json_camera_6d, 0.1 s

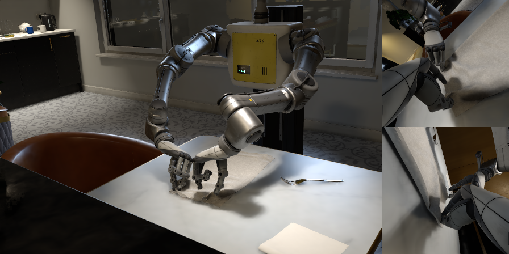R -43 182 1217, -12 93 -36, 81 -12 -57, 0, tips 17 43 134, 18 59 135, 7 49 68, -11 47 60. L 51 176 1149, -6 97 23, 82 18 -54, 24, tips 14 -23 134, 16 -79 135, 7 -47 80, -11 -44 71. Camera 588, -6 -94 -33
{"right": {"position": [-0.043, 0.182, 1.217], "rotation": [0.568, 0.357, 0.742, 0.815, -0.118, -0.567], "gripper": 0.000, "thumb": [0.017, 0.043, 0.134], "index": [0.018, 0.059, 0.135], "middle": [0.007, 0.049, 0.068], "ring": [-0.011, 0.047, 0.060]}, "left": {"position": [0.051, 0.176, 1.149], "rotation": [0.564, -0.151, 0.812, 0.823, 0.180, -0.538], "gripper": 0.024, "thumb": [0.014, -0.023, 0.134], "index": [0.016, -0.079, 0.135], "middle": [0.007, -0.047, 0.080], "ring": [-0.011, -0.044, 0.071]}}

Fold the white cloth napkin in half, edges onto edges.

{"right": {"position": [-0.043, 0.182, 1.217], "rotation": [0.568, 0.357, 0.741, 0.815, -0.118, -0.567], "gripper": 0.000, "thumb": [0.018, 0.052, 0.131], "index": [0.019, 0.051, 0.132], "middle": [0.007, 0.048, 0.068], "ring": [-0.011, 0.047, 0.060]}, "left": {"position": [0.054, 0.173, 1.151], "rotation": [0.557, -0.159, 0.815, 0.828, 0.179, -0.531], "gripper": 0.022, "thumb": [0.014, -0.026, 0.134], "index": [0.016, -0.077, 0.135], "middle": [0.007, -0.047, 0.080], "ring": [-0.011, -0.044, 0.071]}}
